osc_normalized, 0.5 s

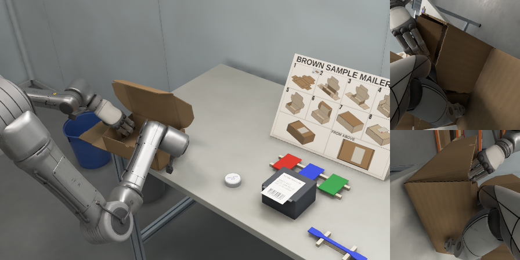R 642 -127 848, 73 16 -67, -16 99 7, 17, tips 17 38 133, 24 73 135, 7 70 135, -11 67 132. L 609 104 821, 54 1 -84, 1 100 1, 0, tips 18 -44 134, 21 -58 135, 6 -56 134, -12 -54 131. Base. Camera -249 -1177 1846, 56 60 -57, 69 -72 -8

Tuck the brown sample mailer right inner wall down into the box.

[-0.002, -0.001, -0.010, 0.000, 0.000, 0.000, 0.98, -0.008, -0.002, -0.001, 0.000, 0.000, 0.000, -0.004, -0.009, -0.004, 0.000, -0.028, -0.012, 0.000, 0.000, 0.000, 0.000, 0.000, 0.000, 1.00, 0.000, 0.000, 0.000, 0.000, 0.000, 0.000, 0.000, 0.000, 0.000, 0.000, 0.000, 0.000, 0.000, 0.000, 0.000]
